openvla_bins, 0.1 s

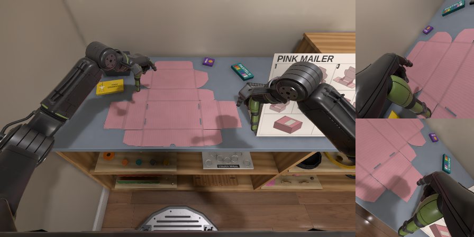R 230 -12 564, 3 70 71, -15 -70 70, 72, tips 15 -12 123, 15 105 124, 6 43 74, -10 40 66, -21 39 60. L -125 -161 674, 11 46 88, -51 79 -35, 72, tips 15 12 123, 15 -105 124, 6 -44 74, -10 -40 66, -21 -39 59. Base. Head 0 54. Camera 570, 0 -59 -81

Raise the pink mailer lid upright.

124 120 142 125 127 125 191 128 128 128 128 128 128 128 128 128 128 128 128 128 128 128 117 129 138 131 135 136 190 128 128 128 128 128 128 128 128 128 128 128 128 128 128 128 128 128 128 128 128
